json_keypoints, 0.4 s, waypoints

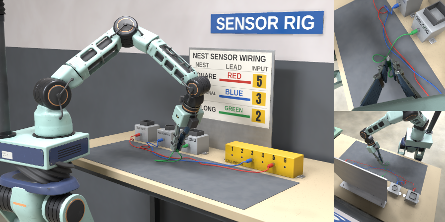R 352 -325 74, 23 43 -87, 89 -46 1, 13. Base. Camera -1170 -1140 517, 86 48 -17, 49 -87 0
{"arm": {"points": [324.6, -376.1, 178.6, 337.5, -317.4, 73.5, 366.5, -332.2, 73.8]}, "base": [0.0, 0.0, 0.000]}

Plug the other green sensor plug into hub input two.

{"arm": {"points": [314.1, -428.6, 182.6, 355.4, -387.1, 77.4, 367.5, -403.1, 77.7]}}
